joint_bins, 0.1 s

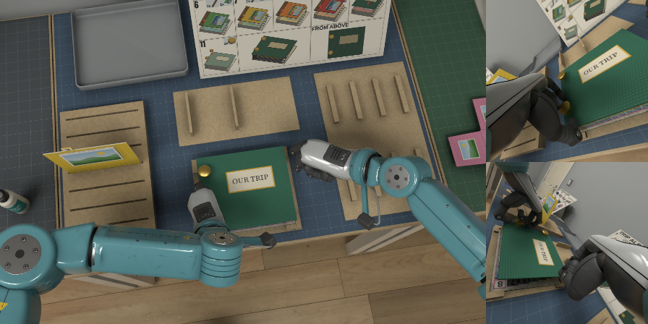R joints 103 78 -103 104 133 -33 -52, 525 -288 82, 14 32 -94, 61 72 33, 0, tips 21 44 80, 18 46 124, 6 43 74. L joints 96 -11 -96 91 51 -103 117, 461 -105 39, 0 0 -100, -96 -28 0, 27, tips 16 -18 107, 17 -76 108, 7 -44 74. Torso joints 204. Base. Camera 275 -143 979, 29 -4 -95, -14 -99 0

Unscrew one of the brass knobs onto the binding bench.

128 128 128 128 128 128 128 0 128 128 128 128 128 128 128 128 128 125 141 131 140 120 146 98 71 128 128 128 128 128 128 128 128 128 128 128 128 128
